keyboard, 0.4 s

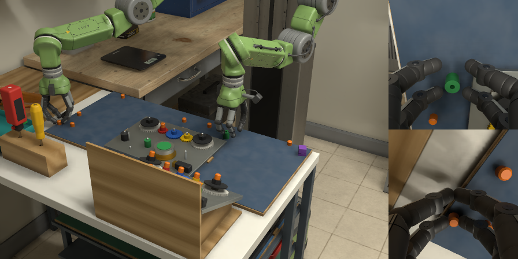R -440 764 1399, 0 100 0, 100 0 5, 0, tips 18 -5 146, 18 7 146, -18 13 146, -18 -13 146. L 106 744 1281, 0 100 0, -54 0 -84, 24, tips 18 20 146, 18 -20 146, -18 -20 146, -18 19 146. Base. Camera 793, 0 50 86, 100 1 0

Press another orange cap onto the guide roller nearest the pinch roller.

R> d1 f2 s1 z24 thumb 0 -10 1 index 0 10 1 middle 0 9 2 ring 0 -9 2 L> a1 f10 z3 thumb 0 2 1 index 0 -2 1 middle 0 -2 1 ring 0 3 1
